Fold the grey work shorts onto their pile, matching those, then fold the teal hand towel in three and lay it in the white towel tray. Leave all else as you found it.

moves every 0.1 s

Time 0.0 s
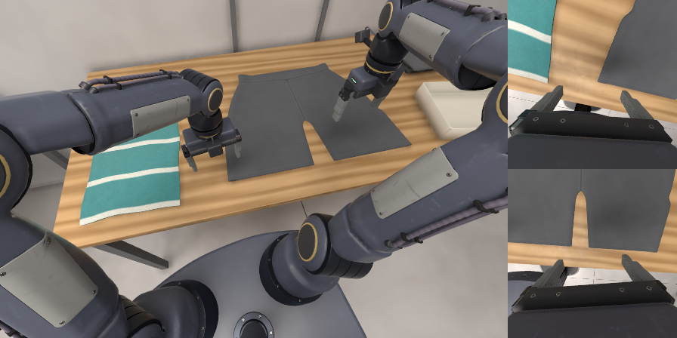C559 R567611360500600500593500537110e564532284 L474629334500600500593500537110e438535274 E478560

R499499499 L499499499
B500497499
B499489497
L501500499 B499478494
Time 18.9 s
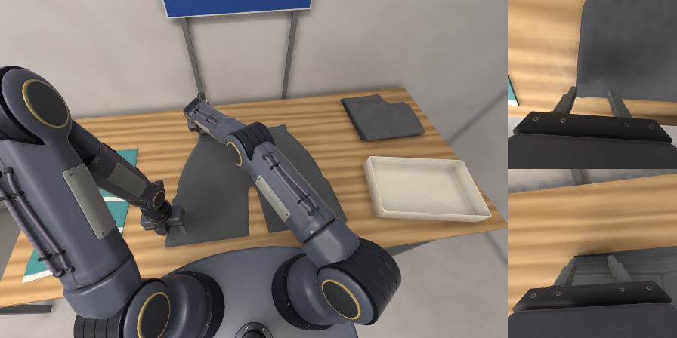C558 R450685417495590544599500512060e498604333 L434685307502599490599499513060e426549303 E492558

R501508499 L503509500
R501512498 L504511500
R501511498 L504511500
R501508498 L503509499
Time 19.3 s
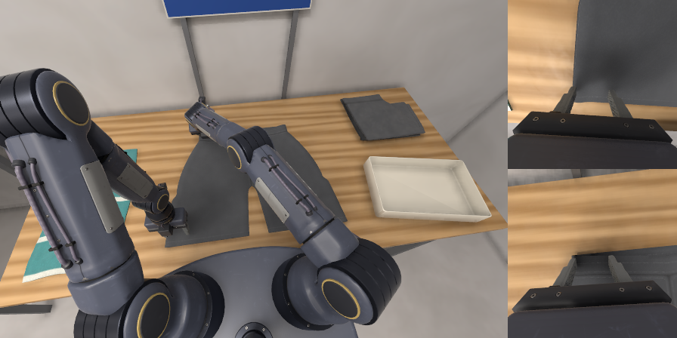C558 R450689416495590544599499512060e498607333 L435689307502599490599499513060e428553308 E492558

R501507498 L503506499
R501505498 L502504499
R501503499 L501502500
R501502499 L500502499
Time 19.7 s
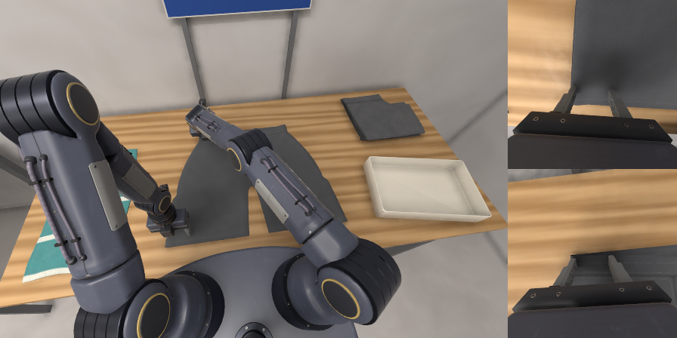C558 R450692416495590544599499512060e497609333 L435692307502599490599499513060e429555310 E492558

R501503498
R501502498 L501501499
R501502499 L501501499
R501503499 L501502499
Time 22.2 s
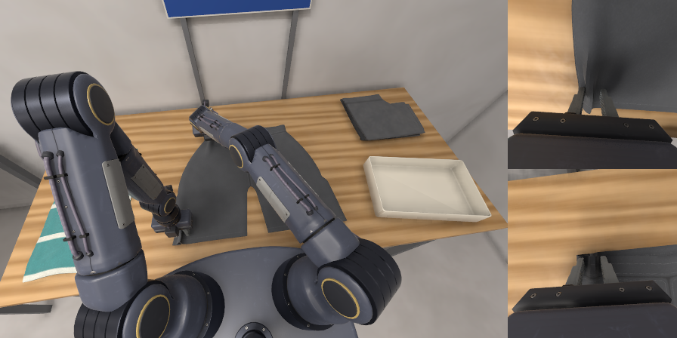C558 R452693417495590544599500512031e499608334 L438694308502600491599500513029e433557314 E492558

R506503499 L504502499
R506503499499500500493 L504502499500500500494
R506502500 L505501499
R505503500500500500494 L504501499500500500494
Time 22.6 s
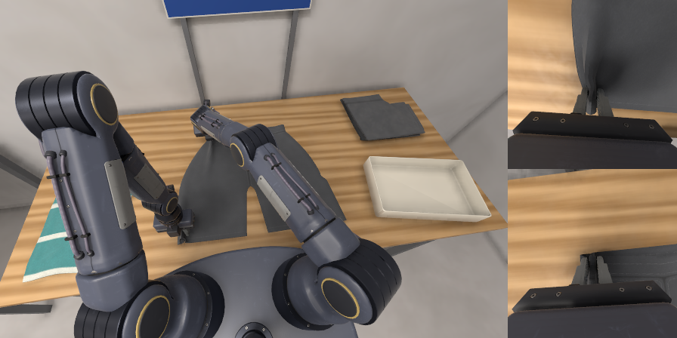C558 R454693417494590543599500513017e499607334 L439694308502600491599500513017e435557314 E492558

R506503500 L504502499
R506502499500500500496 L504502498499500500496
R506502500 L504501499
R506503500500500499495 L503501498
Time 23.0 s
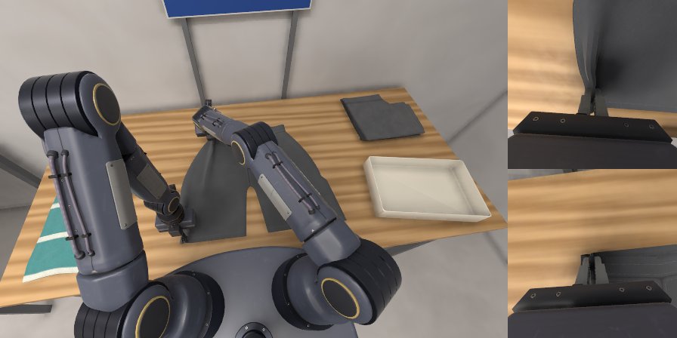C558 R455693417494590544599501513009e500605334 L441694308502600490599500513006e435557314 E492558

R506503500500500499495 L504502498
L504502498
hold
L502501499
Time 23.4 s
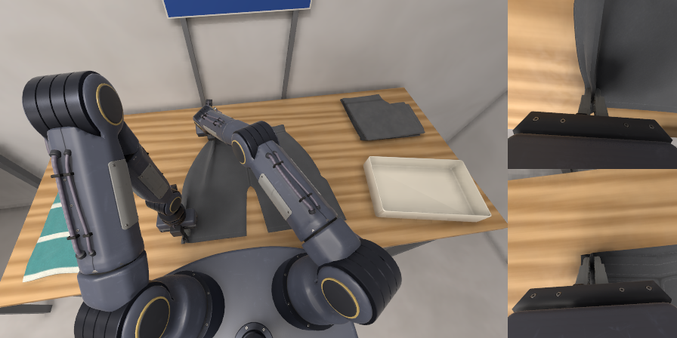C558 R456693417494590544599500513008e500605335 L441694308502600490599500513005e436557314 E492558

R504502499 L501501499
hold
hold
hold
L501498499
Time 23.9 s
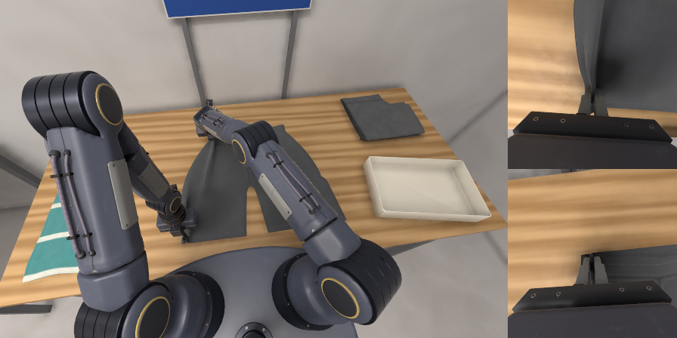C558 R456693417494590544599500513008e500604335 L442694308502599490599500513005e436557314 E492558

R503500500 L502494499
R503498500 L503486499
R504495500 L504478499
R504491499 L505473500
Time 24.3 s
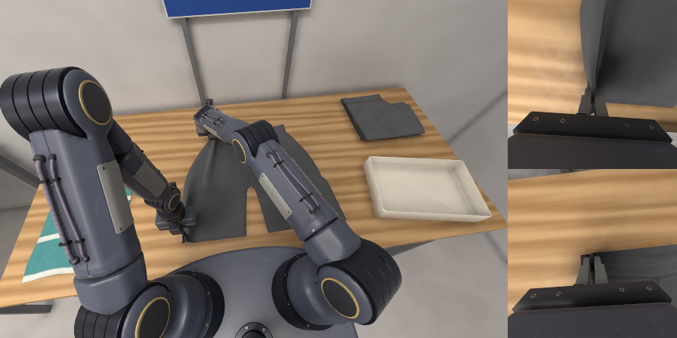C558 R456692417495590543599500513008e501604334 L442690308502599490599500513005e435552309 E492558

R503489499500500500500 L507471500
R503490500 L508471501
R503490500 L510471501
R504490500 L511471501499500501500
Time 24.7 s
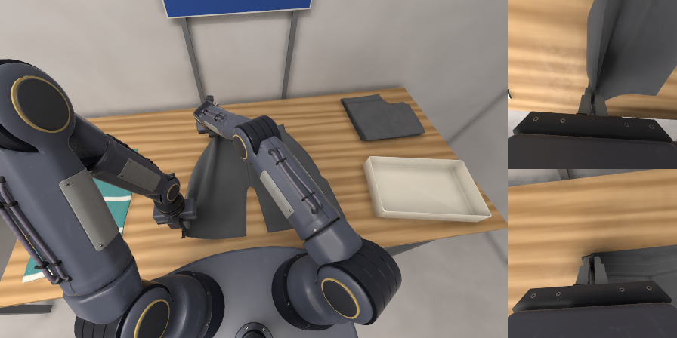C558 R457688417495590543599500513008e502600335 L445676309502600490599500513005e432542296 E492558

R504489500 L512472501
R504489500 L514472502
R504490499 L517472503
R505490499 L518473504
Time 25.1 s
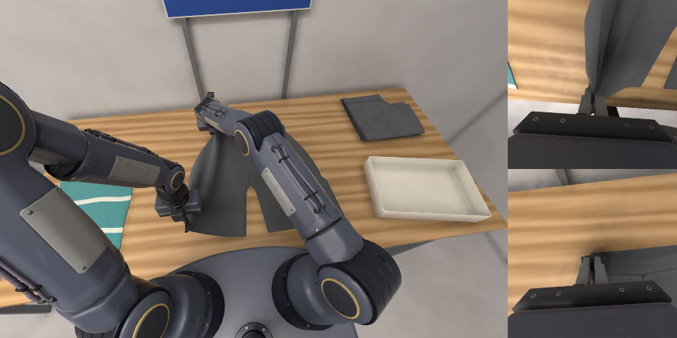C558 R459684417495590543599500513008e503596334 L451664310501599489599500513005e432536285 E492558

R505489500 L520474504
R505491500 L520477503500500499500
R505491500500501500500 L521478504500500498500
R505492500 L522479504500500497500
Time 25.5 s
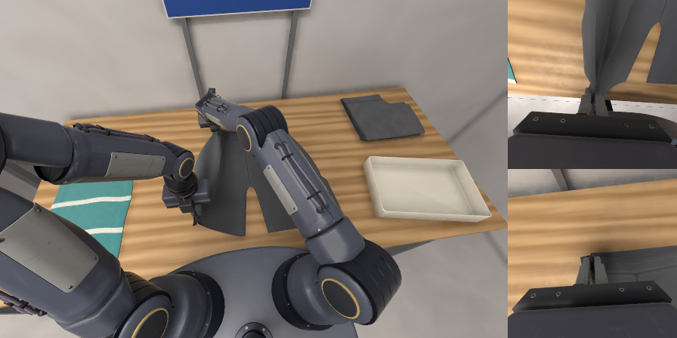C558 R461680418495590543599500512008e504592334 L459654312502599490599499513005e432533278 E492558

R505492500 L523480504501500496500
R505492500 L523481503501500496500
R505492500 L523483503500500496500
R505493500 L522486504500500496500
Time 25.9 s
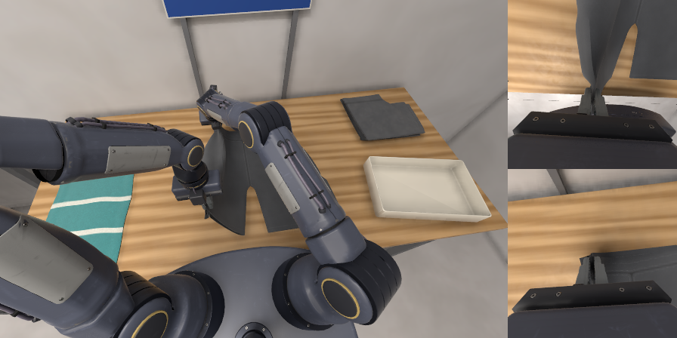C558 R462677418495590543599500512008e505590334 L469646314508599490599494513005e432532275 E492558

R505495500 L520489503501500497500
R504496499 L515492502501500498500
L509495501
R501498499 L504498500500500499500
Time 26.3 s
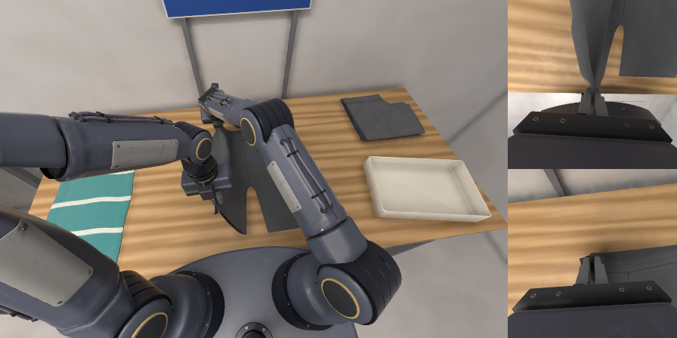C558 R464676418495590543599500512008e506588334 L475642315511599491599490513005e432532275 E492558

hold
hold
hold
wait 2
B500499500
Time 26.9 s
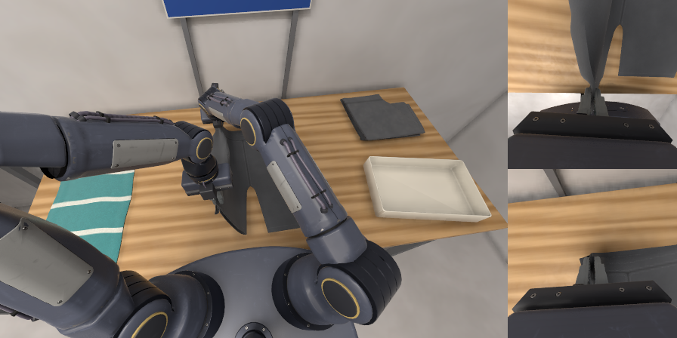C558 R464676418495590543599500512008e506588334 L475642315511599491599490513005e432532275 E492558

B500492500
B500479500
B500465500
B500452499
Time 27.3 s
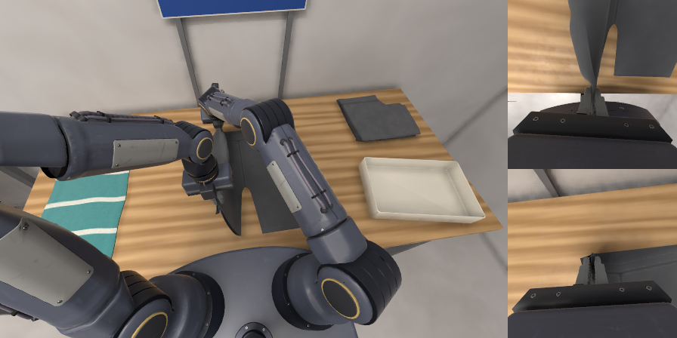C558 R465676418496590543599499512008e508588334 L476643316512599491599489513005e434532275 E492558

B500444499
L502499499 B500442499
B500442500
B500447500
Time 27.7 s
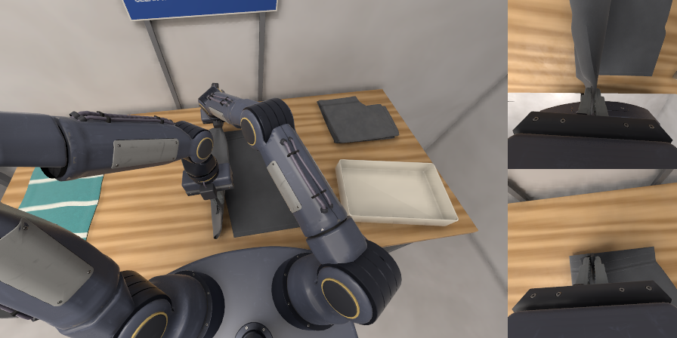C558 R464676418495590543599500512008e509588335 L476642315511599491599490513005e435532275 E492558

B500457499
B500470499
B500485500
hold
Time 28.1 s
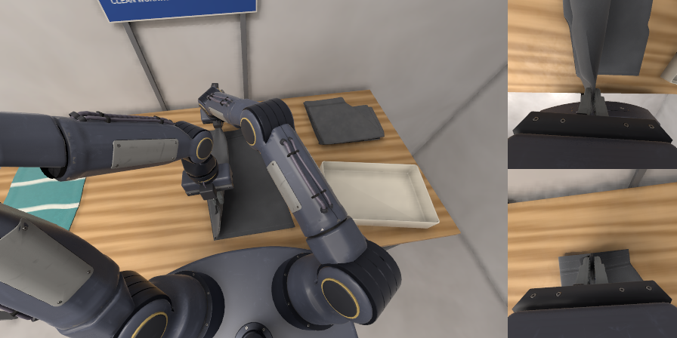C558 R463676418495590543599500512008e505588334 L475642315511599491599490513005e431532274 E492558

hold
hold
hold
hold
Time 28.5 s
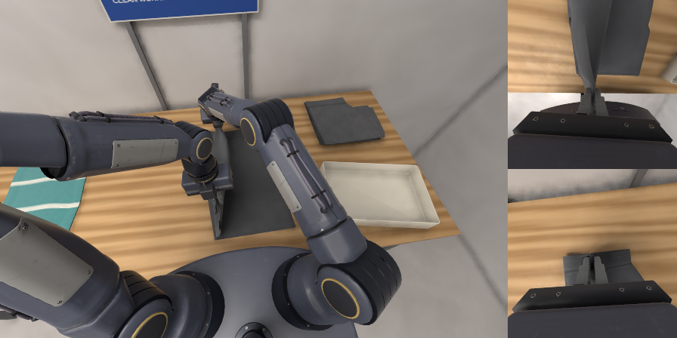C558 R464676418495590543599500512008e506588334 L475642315511599491599490513005e432532275 E492558

hold
hold
hold
hold
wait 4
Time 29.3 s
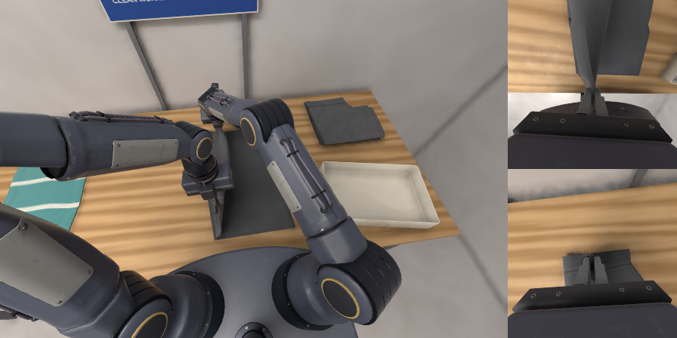C558 R464676418495590543599500512008e506588334 L475642315511599491599490513005e432532275 E492558

R501500499500500501500 L504501499
R502501499500500502500 L508503500
R504502499500500503500 L514507500501500500500
R505503500500500505500 L520510501502500499500
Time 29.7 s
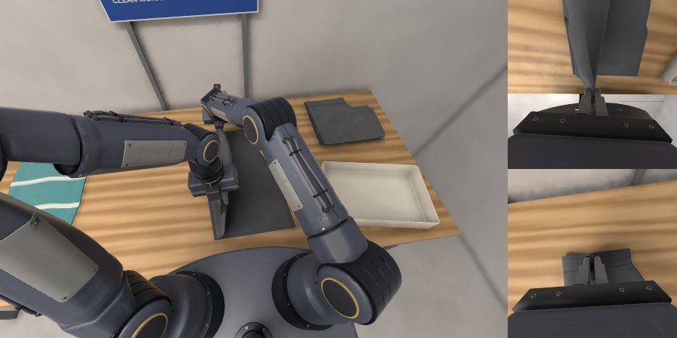C558 R464677418493590543599502512008e508587335 L478644316511599492599490513005e435533277 E492558

R505504500499500506500 L524514501
R506505500499499507500 L526516501502500499500
R506506500499499507500 L527518501502500499500
R505505499499500507500 L526518501502500498500
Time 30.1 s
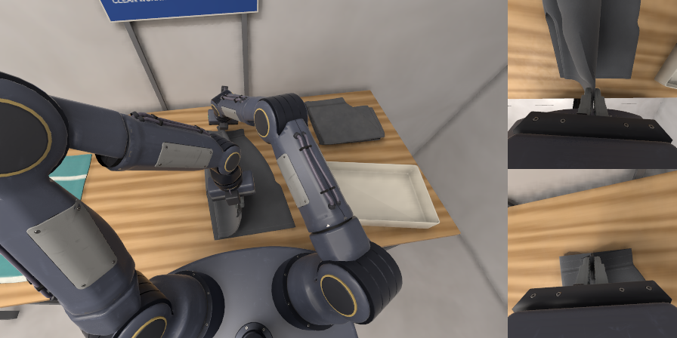C558 R467679418483589542598513513008e513586337 L490652317513599494599488512005e443535284 E492558

R505505499499500507500 L524518501502500498500
R505505500500500508500 L522519501
R504505499500500508500 L521519501
R504505500499500507500 L521521501501500500500
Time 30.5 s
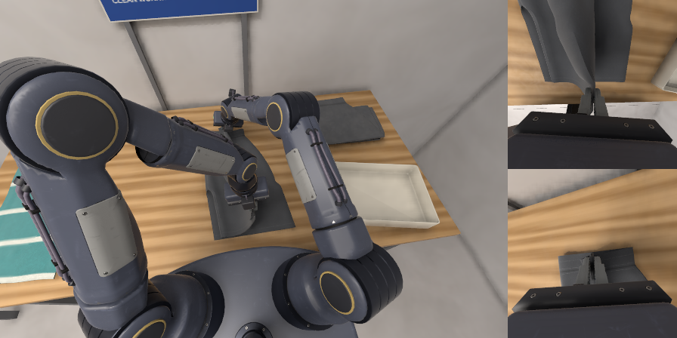C558 R468682418474588541597522512008e520586340 L498660317514599496598487512005e453539292 E492558

R504505500499500506500 L520521501
R504505500500500505500 L519522501
R503505499500500505500 L517523500
R503505499499500505500 L516523500
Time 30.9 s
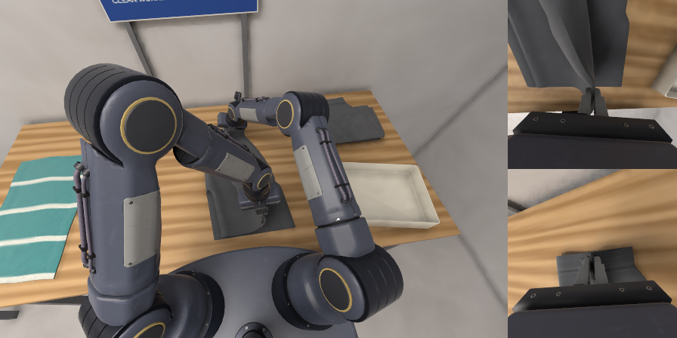C558 R470684418468586540595530512008e525588342 L507670318514599496598487512005e464545298 E492558

R503505500499500505500 L514523500
R503506500500500505500 L513525501
R502505499500500504500 L511525501
R502505499500500504500 L510525500
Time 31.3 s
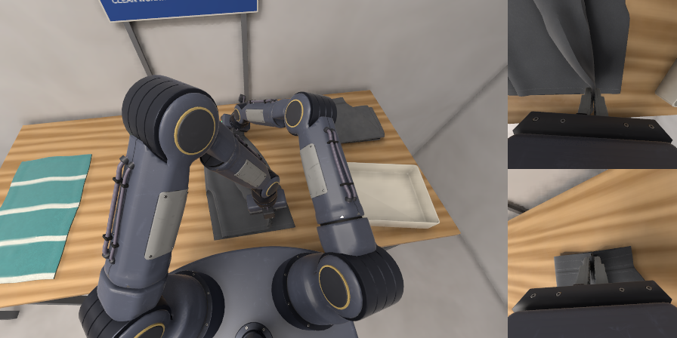C558 R471687419461583539592537512008e531591344 L513682319514599496598487512005e473552303 E492558

R502504499499500504500 L507523500
R502504499500500504500 L506520500
R501502499500500503500 L503514500
R500502499 L502508500
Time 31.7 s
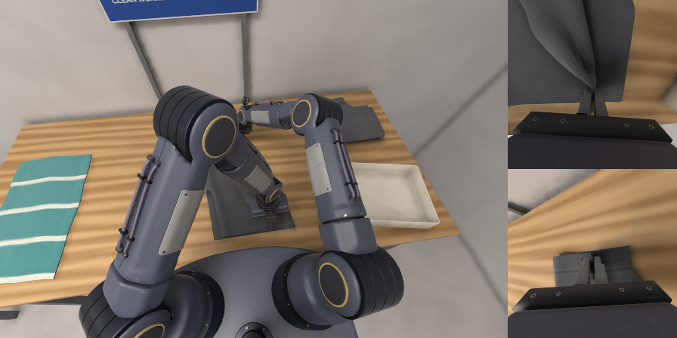C558 R472689419457581539590542512008e535594345 L515689319514599496598487512005e479559307 E492558

L500503499
R499500499
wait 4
R499499499
hold
R499500499
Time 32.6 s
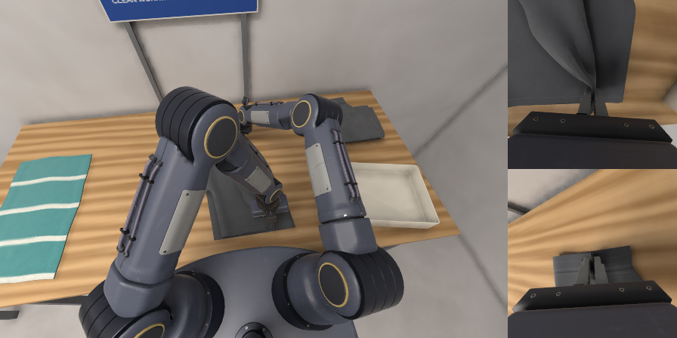C558 R472689419457582539590542512008e535594346 L515690319514599497598487512005e480560307 E492558

R499500499
hold
hold
L499501498
L498501497
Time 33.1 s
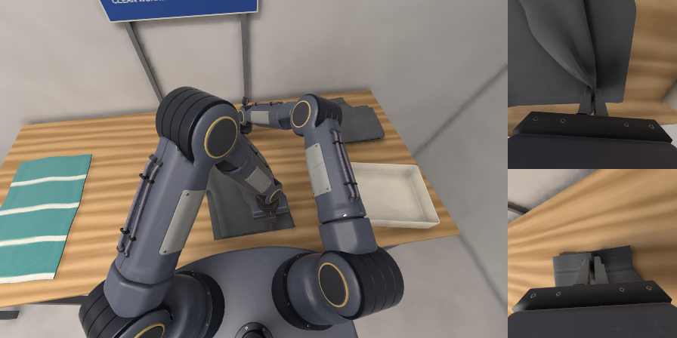C558 R471689419457582539590542512008e535594346 L515690319514599497598487512005e480560307 E492558

L496500496
R500499499500500500515 L495500495500499499505
R500499499500500498500 L496500496
R501500500501500494518 L499500497500500500520
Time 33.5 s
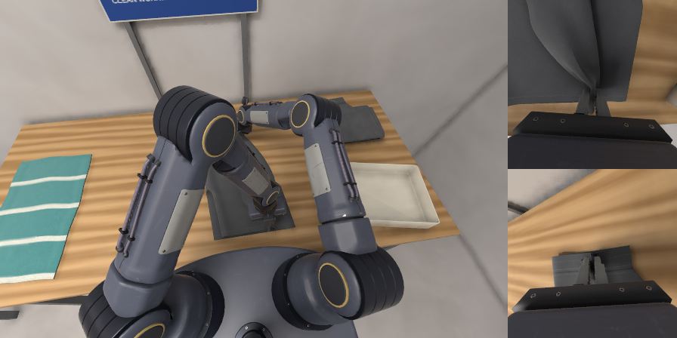C558 R472689419458582539591541511008e534594345 L513690317515599497598486513010e479559307 E492558

R504500500501500491500
R507499500502500489524 L502499499500500501517
R509499501502500487500 L503499500
R510499500502500487518 L505499500500500501518
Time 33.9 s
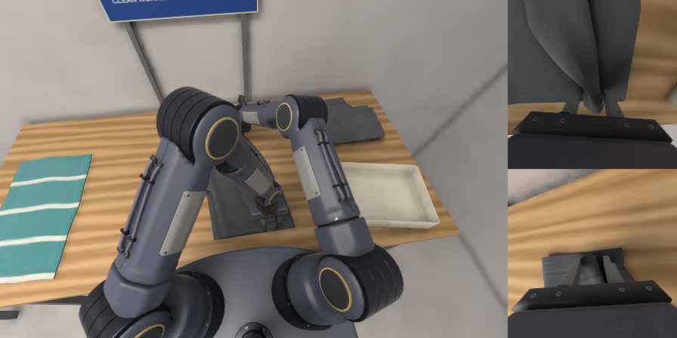C558 R475689419473587541596524512049e526591343 L514690318514599496598487513049e480559307 E492558

R510499500501500489500 L506498500
R510498500501500491518 L509498500500500501518
R510498501501500493500 L511498500
R509498501501500494514 L512498500500500501514
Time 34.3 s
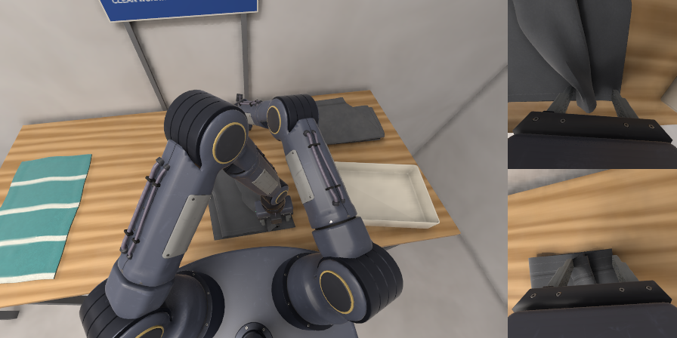C558 R479689420483589542598513513074e520589341 L518690318512599496598488513074e483560305 E492558

R509497500501500495500 L513497501
R507497500501500496504 L513497501500500501504
R505497500501500497500 L510497501
R503499499500500498500 L506498500
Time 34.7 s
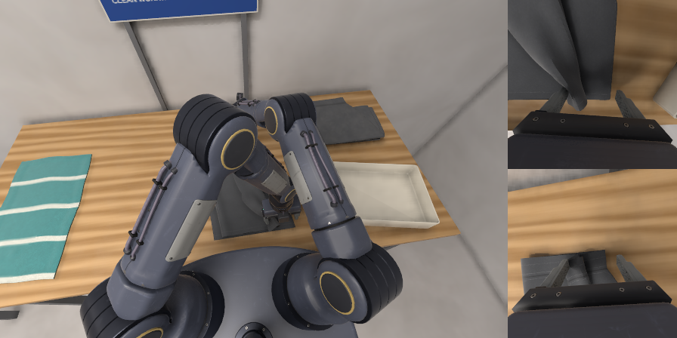C558 R482688420489590543599506513090e518588340 L523689319511599496599490513090e486560304 E492558

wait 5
R500499499 L499500499
hold
hold
hold
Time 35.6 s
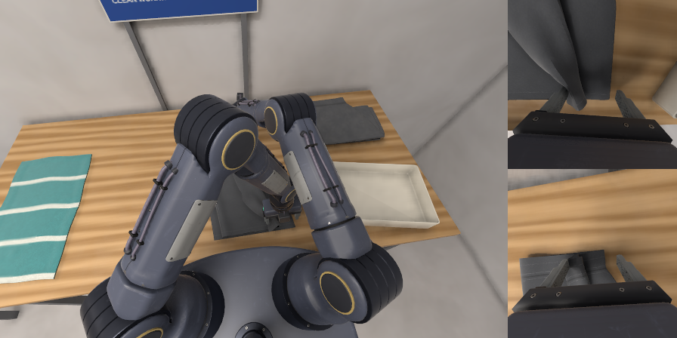C558 R482688420489590542599506513090e518588340 L524689319511599496599490513090e486561304 E492558

R502499499 L501499500500500499500
R504499499 L503499500500500498500
R507499500 L506499500501500497500
R509499500501500499500 L509499500501500496500
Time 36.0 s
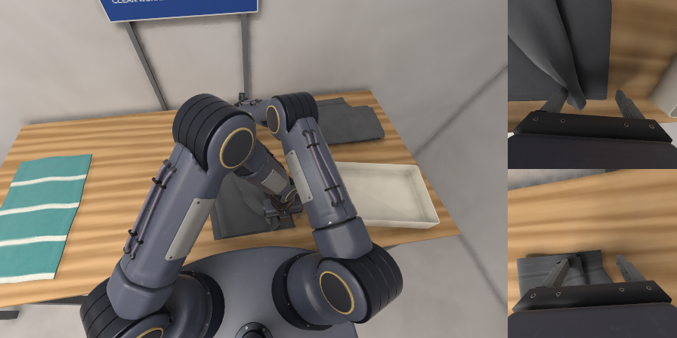C558 R484688420489590542599506513090e520588340 L525689319514599497598487513090e486561304 E492558

R512499501 L512498500501500495500
R514499501 L513497501501500494500
R515499501 L513496501501500494500
R515498501 L513495502501500493500
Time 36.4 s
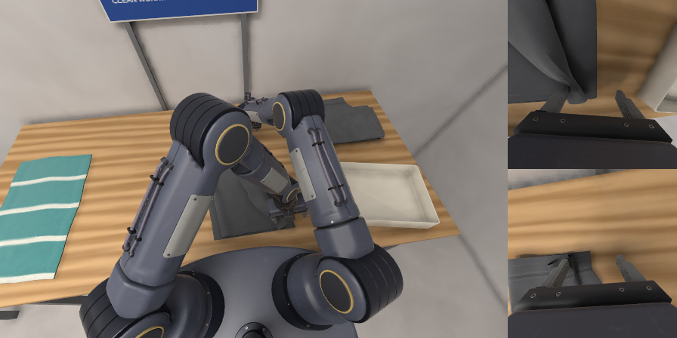C558 R491688421490590543599505513090e522586341 L531688320522597498597478513090e484561306 E492558

R514498501 L514494501501500493500
R514499501 L513494501501500494500
R515499500 L512494501501500494500
R515497500 L511494501501500494500
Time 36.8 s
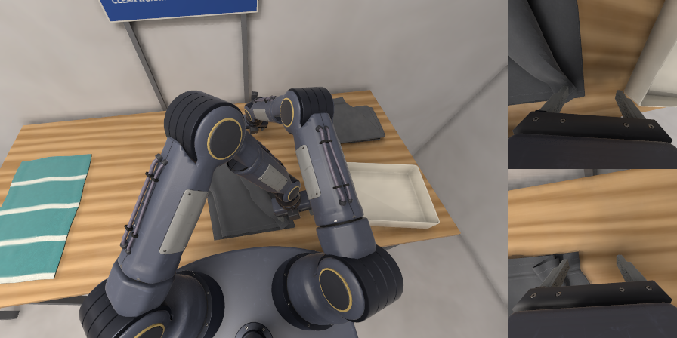C558 R497688422490590543599505513090e527585341 L537685321531595499594469512090e481562308 E492558

R514494500 L511492501500500494500
R514490500 L511489501501500494500
R512487500 L509488502501500495500
R510487499 L508489500501500495500
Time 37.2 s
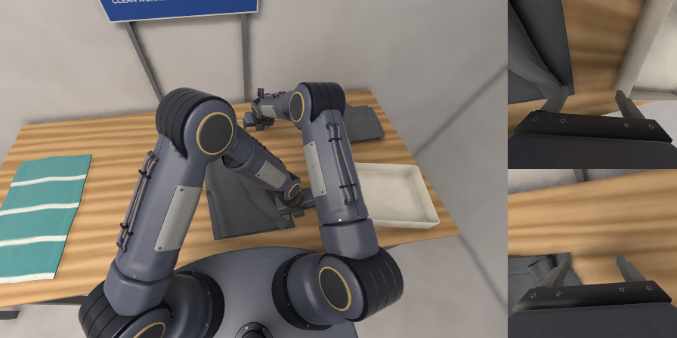C558 R503684422490590543599505513090e531582341 L541681321539592500592462512090e478561309 E492558

R508490499500501499500 L505492501
R505494499 L503495500500500498500
R502496499500500500500
hold
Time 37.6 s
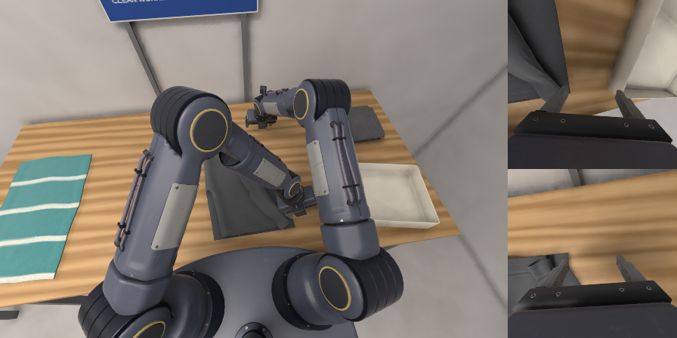C558 R505682422490590543599505513090e533579341 L542680322541591500590459512090e476561310 E492558

hold
hold
R499498498500499499500 L497498499501501500500
R499497498500498498505 L495496500501502501500
R500494497499495497500 L491492502502503502500
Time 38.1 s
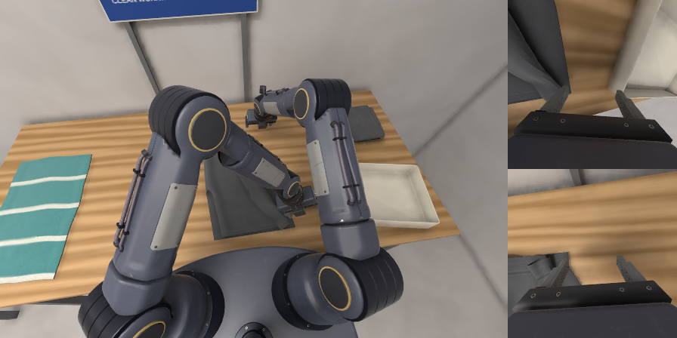C558 R504682422491590543599504514090e533579340 L541679322541591500591459510090e476560310 E492558

R500491496499493496503 L488488503502504503500
R501489494499492495500 L485486502503504504500
R500489493499490495503 L482484503504505504500
R500490492498490495500 L480486504504506504500
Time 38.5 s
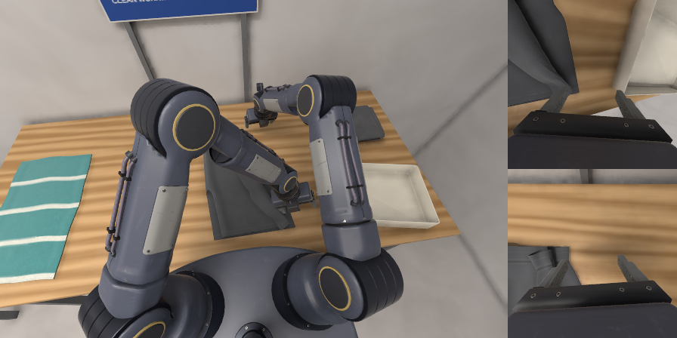C558 R505678420491591540596497526095e535576339 L536673323536593502593464503090e472554306 E492558

R501490492498490494500 L478488505503506505500
R501491491498490494500 L477491504503507505500
R500492490499490494504 L477493504503508504503
R501494490499490494500 L476495504503510503500
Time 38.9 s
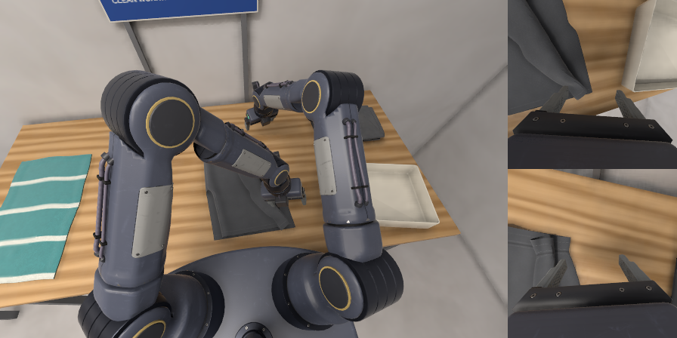C558 R505674417494593537591490540099e536573338 L526669326530595503595470491090e466550304 E492558

R501495490498490494500 L475496505502512503497
R501498488497488495500 L474497505502513503500
R500499487497486495500 L474497504501513503493
R497499486498484496500 L474497504501512502500
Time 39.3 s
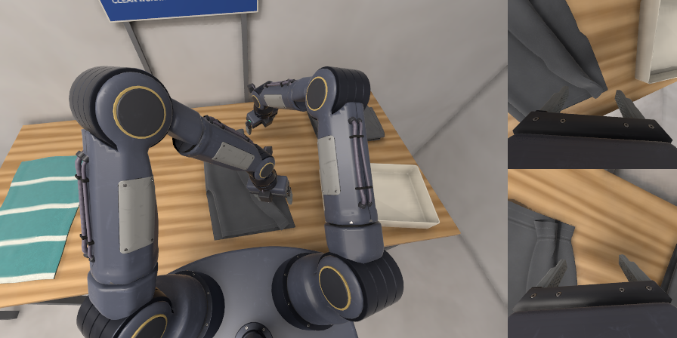C558 R506674413495594533583486554099e538571337 L517668328527596501593474475089e457549306 E492558

R494499483497483496500 L472496505502512502500e473502505
R492500481497483496500 L471497505502513503500e474501504
R490500479497482496500 L471497505502513503497e476501502
R488500478496482496500 L470498505502513503507e476501501
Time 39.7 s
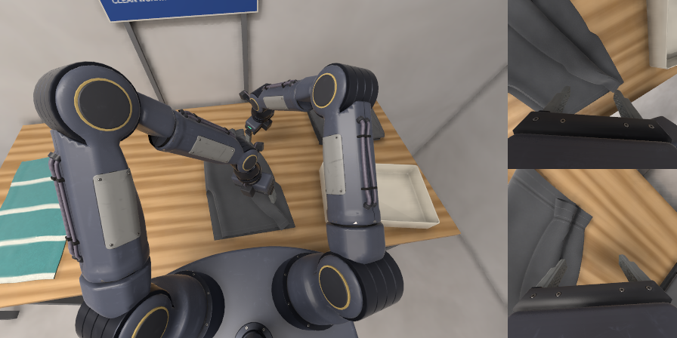C558 R503674405493596527563483576099e541569336 L503667331523597498587478455083e446550307 E492558

R486501477496483496500 L470497505502513503500
R484501475497482496500 L469497505501512503500
R483501474497482496500 L468498505501512503497
R483501474496483496500 L468498504502513503500
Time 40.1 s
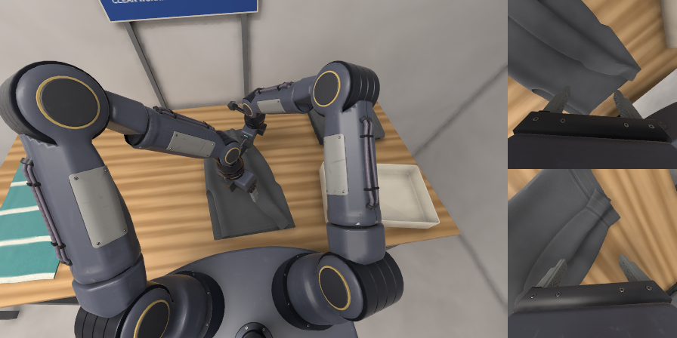C558 R496674395492598520540485591099e540568336 L490666334519598496578483439083e436550306 E492558

R482501474496482496500 L467498505502513503506
R482502473497482495500 L466498505502513503500
R482502474497482496500 L465498505502513503500
R483503474496482496500 L464498505502513503500
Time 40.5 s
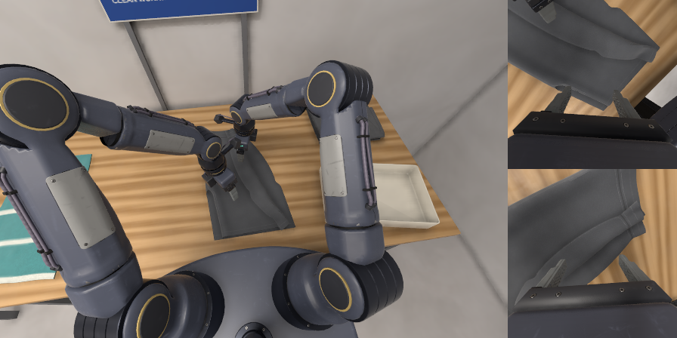C558 R488675384494599513513488598099e537568335 L476665336514599496565488425079e427550304 E492558

R485503476496483496500 L464499505502512503497
R486502477497482496500 L462499506502513503500
R487502480497482496500 L462498505501513503500
R490503481497485497500 L462498506502512503500
